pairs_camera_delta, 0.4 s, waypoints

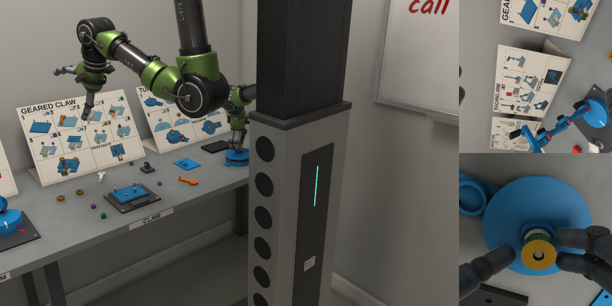R 38 -22 1656, 2 92 39, -38 36 -85, 32, tips 0 -25 130, 12 24 131, -12 24 131. L -462 -174 1205, -68 33 66, 47 88 3, 126, tips 0 75 145, 12 -74 147, -12 -74 147. Base. Camera 692, -1 -92 -39

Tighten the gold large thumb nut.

R: position x=-1 y=-1 z=+0 rotation rx=+0.0 ry=-38.8 rz=-16.2 grip=-1 thumb thumb_x=+0 thumb_y=+0 thumb_z=+0 index index_x=+0 index_y=+0 index_z=+0 middle middle_x=+0 middle_y=+0 middle_z=+0 | L: position x=+0 y=+0 z=+0 | base forward=+0 left=+0 turn_left=+0.0
